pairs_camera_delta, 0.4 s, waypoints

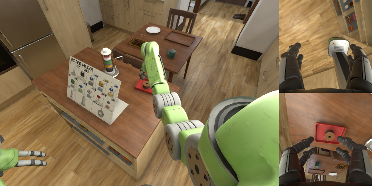R 66 -105 920, 5 44 90, -98 -17 14, 61, tips 19 -38 146, 18 39 147, -18 38 147, -18 -38 146. L -452 292 529, 0 64 77, 88 -36 30, 126, tips 18 74 147, 18 -74 147, -18 -74 147, -18 74 147. Base. Head -28 50. Camera 795, 0 -64 -77

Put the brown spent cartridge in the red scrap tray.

R: position x=+0 y=-1 z=-1 rotation rx=-0.4 ry=+0.2 rz=+0.0 grip=+1 thumb thumb_x=+0 thumb_y=+0 thumb_z=+0 index index_x=+0 index_y=+0 index_z=+0 middle middle_x=+0 middle_y=+0 middle_z=+0 ring ring_x=+0 ring_y=+1 ring_z=+0 | L: position x=+0 y=+0 z=+0 rotation rx=+0.1 ry=+0.0 rz=+0.0 | base forward=+0 left=+1 turn_left=+0.0 | head pan=+0.1 tilt=+0.0
